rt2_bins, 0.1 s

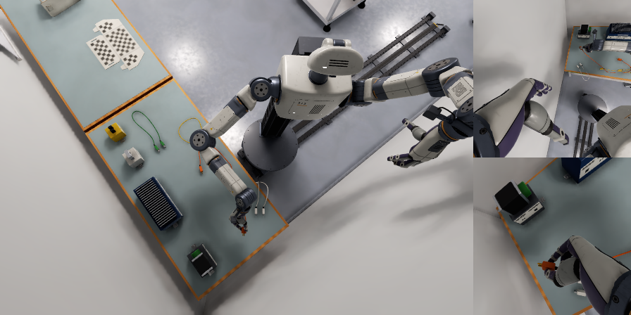R 661 -267 145, 66 45 -60, -9 -74 -66, 3, tips 15 33 124, 16 58 125, 6 44 65, -10 42 57, -22 41 53. L 386 154 721, -48 -8 -87, -87 16 46, 96, tips 15 12 123, 21 -106 124, 4 -106 125, -13 -107 122, -28 -104 102. Base. Camera 634 -364 1450, -24 4 -97, -2 100 5

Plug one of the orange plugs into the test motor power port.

0 136 123 123 138 127 117 255 128 126 128 128 130 128 128 128 128 128 128 128 128 128 128 128 128 128 128 128 128 0 128 128 128 128 128 128 128 128 128 128 128 128 128 128 128 128 128 128
